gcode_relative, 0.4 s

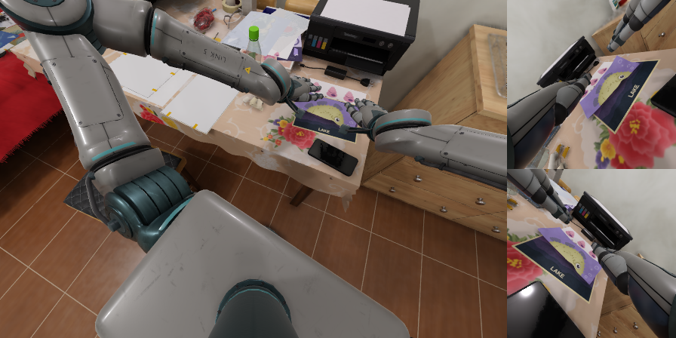R 539 -38 827, 16 4 -99, 95 26 16, 26, tips 55 104 75, 27 140 92, 5 148 98, -18 141 93, -40 120 81. L 529 144 823, 17 -4 -99, -97 20 -17, 22, tips 55 -104 74, 27 -140 92, 7 -141 106, -17 -141 93, -40 -120 81. Camera 100 33 1266, 35 23 -91, 55 -84 0

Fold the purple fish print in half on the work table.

T1 G91 G1 X22.5 Y-53.0 Z28.0 A0.0 B0.0 C0.0 S25.6
T1 M100 (index) 0.1 -0.6 -0.6
T1 M100 (middle) -0.8 0.6 -1.0
T2 G91 G1 X-6.5 Y16.0 Z26.2 A0.0 B0.0 C0.0 S26.3
T2 M100 (middle) -0.7 -2.6 -3.2
